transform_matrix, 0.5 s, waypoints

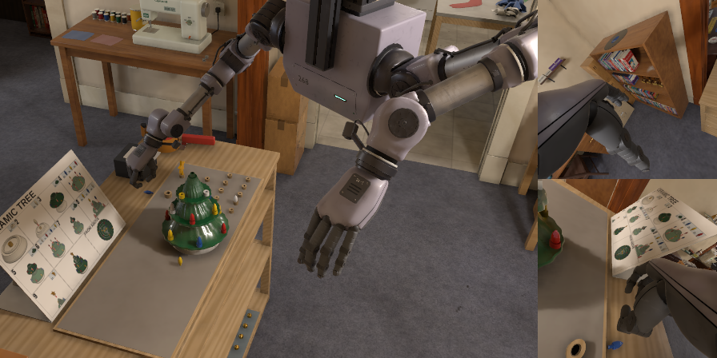R 297 -546 951, 2 1 -100, 100 6 3, 11, tips 16 28 108, 22 64 109, 5 43 74, -11 40 66, -27 38 59. L 488 386 1466, 0 0 -100, -100 0 0, 96, tips 15 12 123, 26 -105 124, 5 -106 125, -16 -106 122, -40 -102 103. Base. Camera 1029 775 2083, -57 -57 -60, -73 69 4
right matrix: -0.057 0.998 0.025 0.297 0.998 0.057 0.006 -0.546 0.005 0.025 -1.000 0.951; gripper: 0.011; thumb: 0.016 0.028 0.108; index: 0.022 0.064 0.109; middle: 0.005 0.043 0.074; ring: -0.011 0.040 0.066; little: -0.027 0.038 0.059
left matrix: -0.001 -1.000 0.001 0.488 -1.000 0.001 0.001 0.386 -0.001 -0.001 -1.000 1.466; gripper: 0.096; thumb: 0.015 0.012 0.123; index: 0.026 -0.105 0.124; middle: 0.005 -0.106 0.125; ring: -0.016 -0.106 0.122; little: -0.040 -0.102 0.103
base: 0.000 0.000 0.000

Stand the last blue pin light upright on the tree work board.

right matrix: -0.227 0.973 0.046 0.254 0.974 0.226 0.018 -0.608 0.007 0.048 -0.999 0.880; index: 0.022 0.064 0.110; middle: 0.005 0.044 0.074; little: -0.027 0.037 0.059
